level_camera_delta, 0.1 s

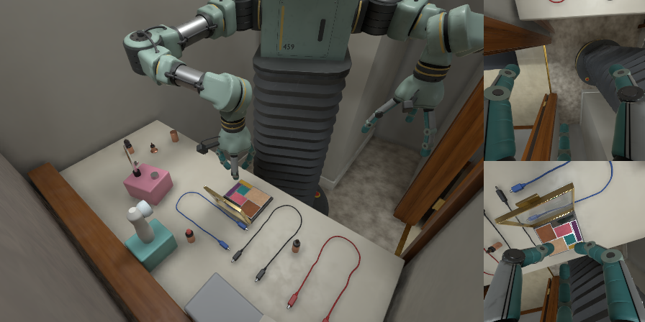R -33 500 502, 0 100 1, 1 -1 100, 37, tips 0 -27 146, 23 13 147, -23 14 147. L 396 392 515, 0 100 0, -97 0 22, 142, tips 0 82 147, 71 -41 147, -71 -41 147. Base. Camera 652, -2 68 73, 100 3 0

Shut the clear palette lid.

R493490480499524500501t500500500i500500500m500500500 L500500500 B500500500
